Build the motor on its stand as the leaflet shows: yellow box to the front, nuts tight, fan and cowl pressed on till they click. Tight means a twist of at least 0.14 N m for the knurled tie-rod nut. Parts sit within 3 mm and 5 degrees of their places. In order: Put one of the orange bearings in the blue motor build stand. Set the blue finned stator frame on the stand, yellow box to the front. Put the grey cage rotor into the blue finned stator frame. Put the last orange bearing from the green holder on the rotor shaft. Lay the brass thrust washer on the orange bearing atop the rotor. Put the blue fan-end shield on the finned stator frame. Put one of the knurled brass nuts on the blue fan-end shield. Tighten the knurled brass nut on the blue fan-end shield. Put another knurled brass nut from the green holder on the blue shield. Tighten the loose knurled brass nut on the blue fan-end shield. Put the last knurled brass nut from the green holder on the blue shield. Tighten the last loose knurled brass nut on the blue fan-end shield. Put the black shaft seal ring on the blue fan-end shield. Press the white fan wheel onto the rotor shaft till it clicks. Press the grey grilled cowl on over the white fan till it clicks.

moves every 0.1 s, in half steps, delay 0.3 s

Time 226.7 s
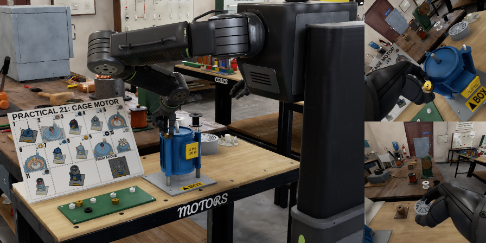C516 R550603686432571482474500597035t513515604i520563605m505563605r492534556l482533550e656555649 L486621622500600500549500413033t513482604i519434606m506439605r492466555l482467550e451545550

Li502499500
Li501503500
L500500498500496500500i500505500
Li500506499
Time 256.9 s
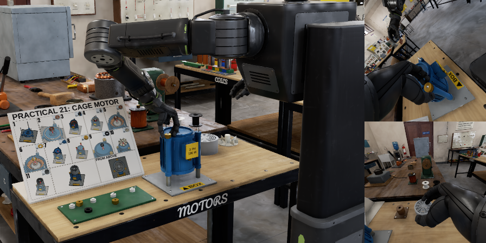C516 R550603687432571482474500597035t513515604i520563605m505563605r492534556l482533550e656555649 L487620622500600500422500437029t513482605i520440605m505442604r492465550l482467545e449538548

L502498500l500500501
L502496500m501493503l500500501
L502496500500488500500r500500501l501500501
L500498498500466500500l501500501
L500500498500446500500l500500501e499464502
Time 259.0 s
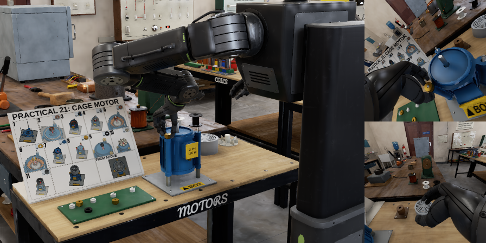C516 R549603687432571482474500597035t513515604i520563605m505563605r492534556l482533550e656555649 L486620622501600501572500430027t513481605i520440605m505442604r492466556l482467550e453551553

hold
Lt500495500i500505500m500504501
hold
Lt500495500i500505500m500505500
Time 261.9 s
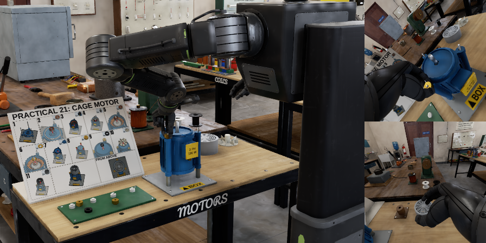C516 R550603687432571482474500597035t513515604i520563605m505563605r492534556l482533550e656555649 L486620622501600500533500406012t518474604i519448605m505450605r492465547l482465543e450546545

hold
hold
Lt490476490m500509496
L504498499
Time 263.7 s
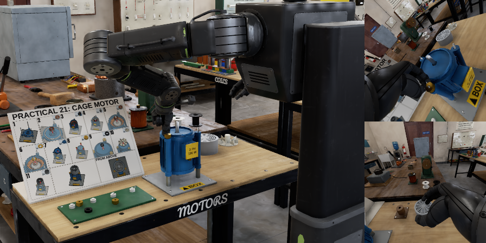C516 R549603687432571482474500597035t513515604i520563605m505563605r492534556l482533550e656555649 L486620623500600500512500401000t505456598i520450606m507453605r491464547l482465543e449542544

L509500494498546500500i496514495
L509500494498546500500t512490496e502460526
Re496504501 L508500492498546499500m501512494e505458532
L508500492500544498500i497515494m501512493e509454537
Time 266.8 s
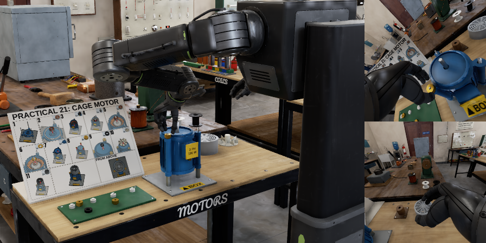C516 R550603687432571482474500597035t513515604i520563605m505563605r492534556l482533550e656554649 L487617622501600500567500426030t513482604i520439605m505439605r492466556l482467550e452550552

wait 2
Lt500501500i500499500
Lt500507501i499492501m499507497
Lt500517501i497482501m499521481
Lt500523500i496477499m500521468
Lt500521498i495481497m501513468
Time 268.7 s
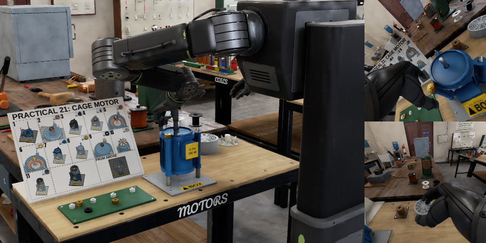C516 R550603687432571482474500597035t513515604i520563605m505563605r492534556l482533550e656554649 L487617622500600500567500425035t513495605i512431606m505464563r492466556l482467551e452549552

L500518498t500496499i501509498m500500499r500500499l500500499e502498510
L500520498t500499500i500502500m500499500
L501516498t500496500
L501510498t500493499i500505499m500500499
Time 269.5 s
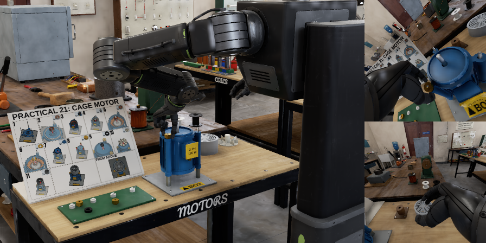C516 R550603687432571482474500597035t513515604i520563605m505563605r492534556l482533550e656554649 L487621622500600500566500425014t513480604i513443605m505463562r492466555l482467550e453549553

hold
Lt500495500i500504500
Lt500494500
Li500505500
Lt500496500i500505500
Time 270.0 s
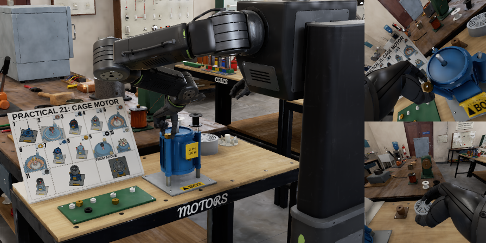C516 R550603687432571482474500597035t513515604i520563605m505563605r492534556l482533550e656554649 L487621622500600500566500425016t513481605i513440605m505464563r492466556l482467550e453549553

Lt500501500i500505500
Lt500499500i500501500
Lt500493498i500505498m500500499r500500499
Lt501488496i502511496m500500497r500500497l501499498
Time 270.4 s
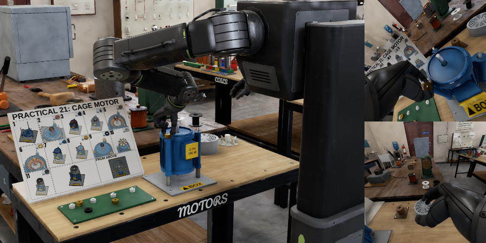C516 R550603687432571482474500597035t513515604i520563605m505563605r492534556l482533550e656554649 L487621622500600500566500425010t513477605i513445606m505464563r492466556l482467550e453549553

Lt501484495i502514495
Lt501486496m500500497r500500497l501500498
Lm500500497l500500498
Lr500500498
Lm500500497r500500498l500500498
hold
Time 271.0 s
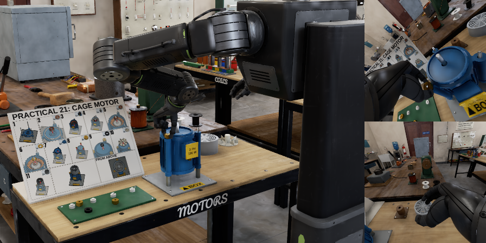C516 R550603687432571482474500597035t513515604i520563605m505563605r492534556l482533550e656554649 L487621622500600500567500425007t513475604i513447605m505463559r492467552l482467547e453549553

Lm500500497r500500498l500499498
hold
hold
Lm500499499r500499498l500499499
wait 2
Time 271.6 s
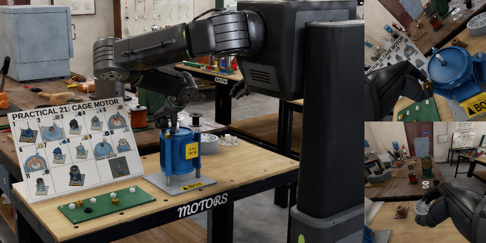C516 R550603687432571482474500597035t513515604i520563605m505563605r492534556l482533550e656554649 L487621622500600500567500425008t513475604i513447605m505463554r492466548l482465543e453549553

hold
Lt500486496m500500499r500499499
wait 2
Lt501492498i502508498m500500501r500501501l500500501
Lt500504500i500496500m500500502r500501502
Lt500505500i500495500m500500503r500501503l500501502
Li499496500m500500503
Lt501502500r500500502
Lm500500502l501500501
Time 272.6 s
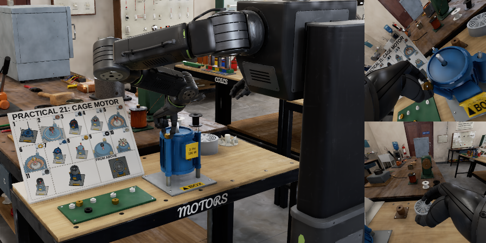C516 R550603687432571482474500597035t513515604i520563605m505563605r492534556l482533550e656554649 L487621622500600500567500425012t513478604i513444605m506463554r492466549l481465544e453549553

Lt501498500i500502500r500500501
Lt501493499i501507499r500500501l500500501
Lt501485497i502515497m500500501l500500501
Lt501482495i503518495r500500501
Lt497484495i503517494
Lt496484495
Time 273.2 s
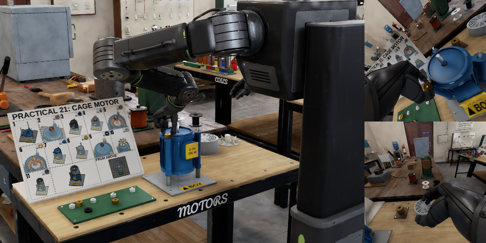C516 R550603687432571482474500597035t513515604i520563605m505563605r492534556l482533550e656554649 L487621622500600500566500425009t514476604i513445605m506463557r492466551l482466546e453549553

Lt497483495i503517494m500500501
Lt498482495
Lt499481495l500500501
Li502517494
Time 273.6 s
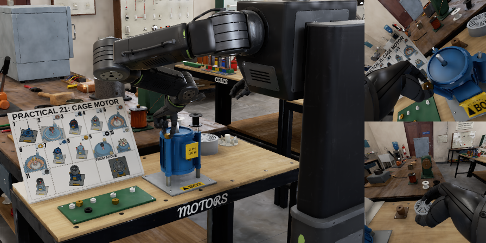C516 R550603687432571482474500597035t513515604i520563605m505563605r492534556l482533550e656554649 L487621622500600500566500425007t512475604i514447605m506463558r492466552l482466547e453549553

Lt501480495
Li500518494
Li498516494r500500501
Lt496499500i503500500
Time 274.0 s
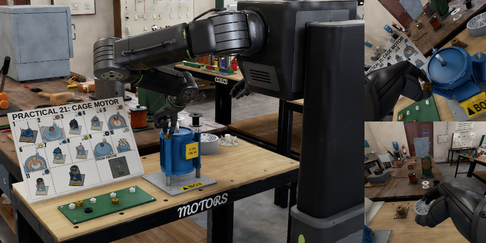C516 R550603687432571482474500597035t513515604i520563605m505563605r492534556l482533550e656554649 L487621622500600500567500425005t507473604i519449605m506463559r492466552l482466548e453549553

Lt494503500i504495500
Lt495504500i504493501
Lt500505500i500493501
Lt506506500i494492501
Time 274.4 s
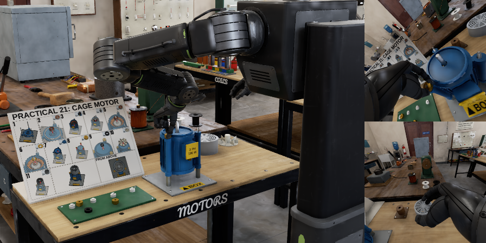C516 R550603687432571482474500597035t513515604i520563605m505563605r492534556l482533550e656554649 L487621622500600500567500425000t503471605i523453604m506463559r492466553l482466548e453549553

Lt512506500i489493500
Lt512504500i490496500
Lt508498499i495503499
Lt503489498i499511498
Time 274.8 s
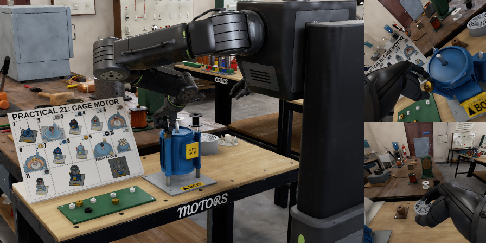C516 R550603687432571482474500597035t513515604i520563605m505563605r492534556l482533550e656554649 L486621622500600500567500425010t505477605i520444605m506463559r492466553l482466548e453549553

Lt501482495i502518495
Lt497483495i503518495
hold
hold
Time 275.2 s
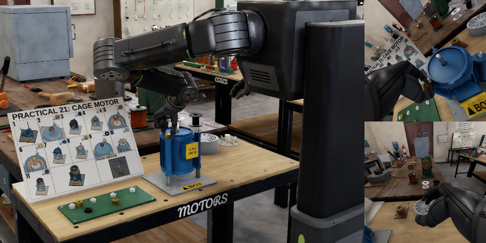C516 R550603687432571482474500597035t513515604i520563605m505563605r492534556l482533550e656554649 L487621622500600500566500425008t514475604i513446605m506463559r492466553l482466548e453549553

hold
Lt498483495
Li502516494
hold
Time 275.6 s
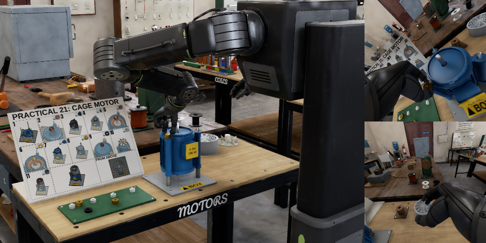C516 R550603687432571482474500597035t513515604i520563605m505563605r492534556l482533550e656554649 L487621622500600500567500425007t513475604i515447605m506463559r492466553l482466548e453549553

Li501516493
Lt498483494
Lt498500500i500499500
Lt498503500i501497500
Lt498504500i502495500
Li500497500
Lt501502500i498498500
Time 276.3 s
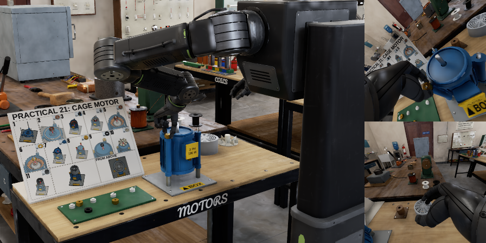C516 R550603687432571482474500597035t513515604i520563605m505563605r492534556l482533550e656554649 L487621622500600500567500425010t512476605i515445605m506463559r492466553l482466548e453549553

Lt503501500i496499500
Lt504501500
Lt503498500i499502500
Lt501491498i501509498
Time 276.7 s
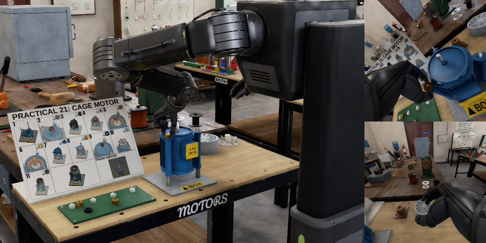C516 R550603687432571482474500597035t513515604i520563605m505563605r492534556l482533550e656554649 L486621622500600500567500425014t512479605i514442605m506463559r492466553l482466548e453549553

Lt501484496i503516496
Lt501482495i503518495
Lt497484495
hold
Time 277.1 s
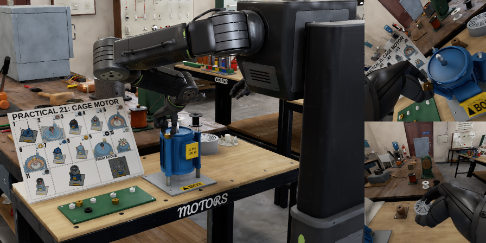C516 R550603687432571482474500597035t513515604i520563605m505563605r492534556l482533550e656554649 L486621622500600500567500425008t515475604i513446605m506463559r492466553l482466548e453549553

hold
L499500496
Lt498484495
hold
Li503517494
hold
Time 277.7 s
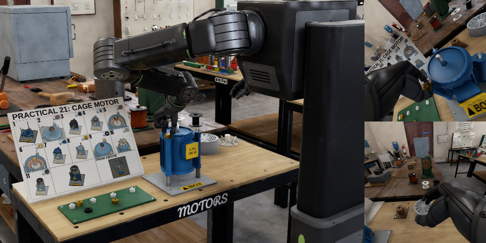C516 R550603687432571482474500597035t513515604i520563605m505563605r492534556l482533550e656554649 L487621622500600500567500425008t513475604i513447605m506463559r492466553l482466548e453549553

hold
Lt501487496i500512495
Lt500497499i498503498
Lt500504500i499495500
Lt499505500i499496500
hold
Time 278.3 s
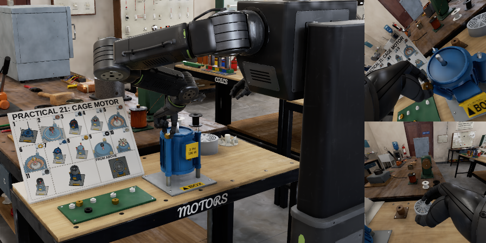C516 R550603687432571482474500597035t513515604i520563605m505563605r492534556l482533550e656554649 L487621622500600500567500425008t513475604i514446605m506463559r492466553l482466548e453549553

Lt500502500
hold
hold
Lm500500501r500500501
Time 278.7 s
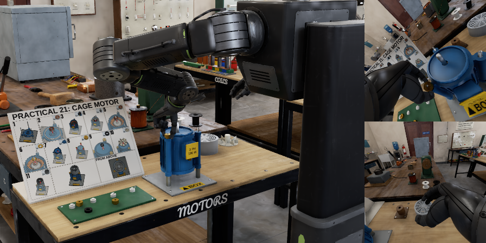C516 R550603687432571482474500597035t513515604i520563605m505563605r492534556l482533550e656554649 L486621622500600500567500425015t513480604i513442605m506463559r492466553l482466548e453549553

Lm500501503r500500502l500501502
hold
Lt500496500i500503500m500500502
L501498498
Lt500496500i500503500
Lt500496500i500503500
Lt500498500i500502500
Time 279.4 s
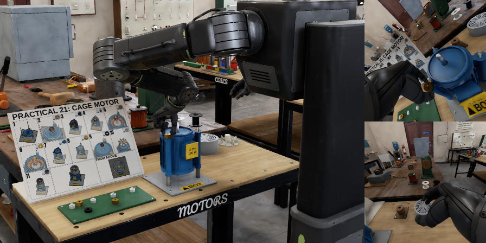C516 R550603687432571482474500597035t513515604i520563605m505563605r492534556l482533550e656554649 L486621622500600500566500425012t513478604i513444605m506464562r492466555l482467550e453549553

Lt500491497i501509497m500500499r500500499l501500499
Lt501483494i502517494m500500497r500500497l501500498
Lt501481493i503519493
Lt501481493i503519493m500500497r500500498l500500498
Lm500500497r500500498l500500498
Lr500500498
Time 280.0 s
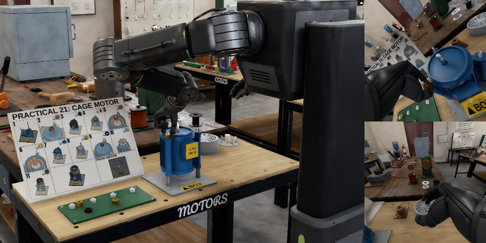C516 R550603687432571482474500597035t513515604i520563605m505563605r492534556l482533550e656554649 L487621622500600500567500425007t513474604i513446605m506463559r492466552l482467548e453549553

Lm500500497r500500498l500500498
hold
Lm500500498r499500498l500499498
hold
Lm500499498r500499498
hold
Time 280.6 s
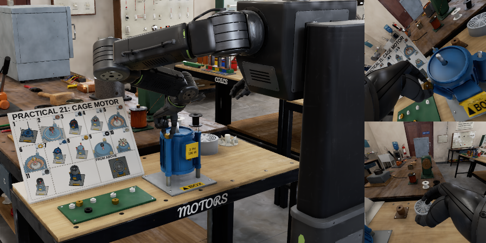C516 R550603687432571482474500597035t513515604i520563605m505563605r492534556l482533550e656554649 L487621622500600500567500425007t514474604i513446605m506463554r492466549l482466544e453549553

hold
Lr500499499l500499499
hold
L500498498500506500500
L500498498500518500500
L500498498500530500500
L501498498502536500500
L501498498502532500500
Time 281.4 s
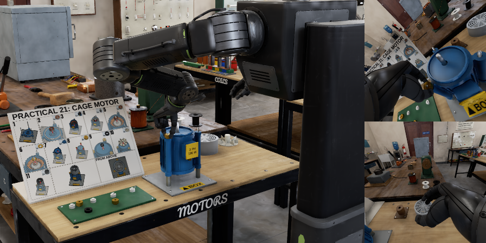C516 R550603687432571482474500597035t513515604i520563605m505563605r492534556l482533550e656554649 L487621622500600500564500423007t514474604i513446605m506462553r492465547l482465543e452549552

hold
Lt498482494r499499500
Lt498485495i503516494
Lt497491497i502510497
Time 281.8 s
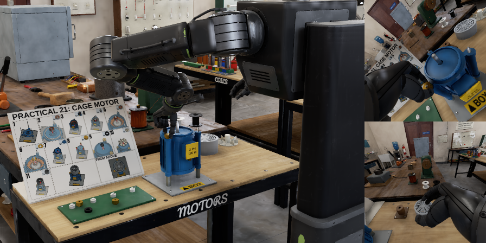C516 R550603687432571482474500597035t513515604i520563605m505563605r492534556l482533550e656554649 L487621622500600501549501413007t515474604i513446605m506462553r492465547l482465543e451547549

Lt497489497i502512497
Lt497487496i502514496
Lt498484495i503516494
L500498498500508500500t498481493i503519492
L500498498500520500500e497486497
L499498496500530500500
L499498496500536500500i503518493
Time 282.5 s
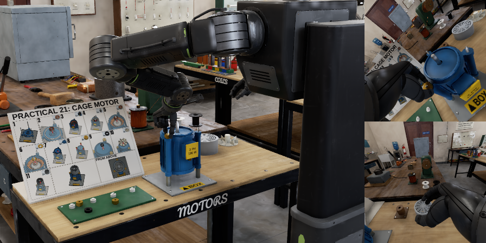C516 R550603687432571482474500597035t513515604i520563605m505563605r492534556l482533550e656554649 L487621622500600501548501412007t514474604i513447605m506462553r491464547l482465543e451547549

L497498497500532500500
hold
L497500497500510500500t500484494
hold
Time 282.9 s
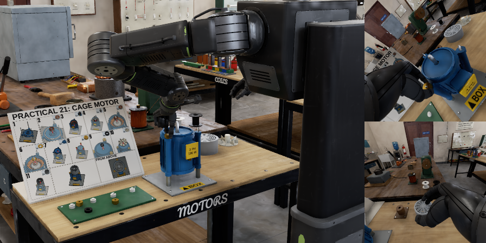C516 R550603687432571482474500597035t513515604i520563605m505563605r492534556l482533550e656554649 L487620622500600501532501405002t515471603i513451604m506462553r491464547l482465543e450544547

Lt499484494i503515494
Lt499484494
Li503516494
L499506494500502500500
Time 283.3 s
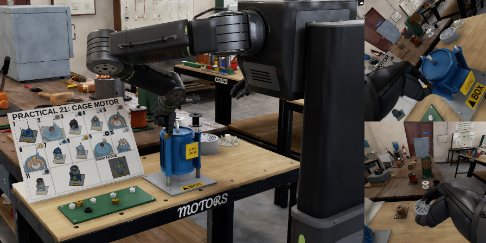C516 R550603687432571482474500597035t513515604i520563605m505563605r492534556l482533550e656554649 L487620622500600500528501404000t517470603i514451604m506462553r491464547l482465543e450543546

L499510494498512500500
L499510494498526500500t497486495i501514494
L497510497498534500500
L497510497498536500500t496487495
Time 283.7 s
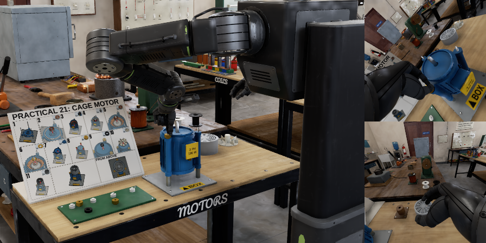C516 R550603687432571482474500597035t513515604i520563605m505563605r492534556l482533550e655555649 L487619622500600501526501403000t519466602i516454604m506462553r491464547l482465543e450543545

L497510495498526500500t496488495
L497510495500514500500
hold
hold
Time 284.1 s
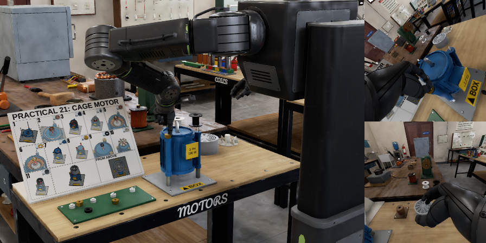C516 R550603687432571482474500597035t513515604i520563605m505563605r492534556l482533550e655555649 L488619622500600501507501400000t516461601i520458603m506462553r491464547l482465543e449540544

hold
hold
Li499503499
hold
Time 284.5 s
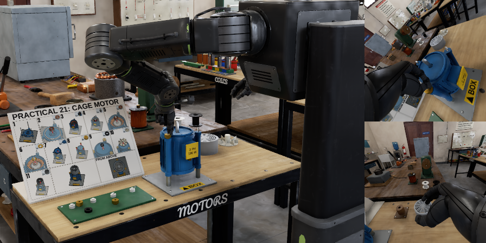C516 R550603687432571482474500597035t513515604i520563605m505563605r492534556l482533550e655555649 L487620622500600501505501400000t513452597i518465599m506462553r491464547l482465543e449540544

Re500508502 L500502492t501503502i498501500m500501501
L501496494t500514505i498493503m500501504r500501503l501501503
L501490494t500525507i497480505m500502508r501502506l500501505
L497484497t501526506i497474506m500500506r500500506l500502506
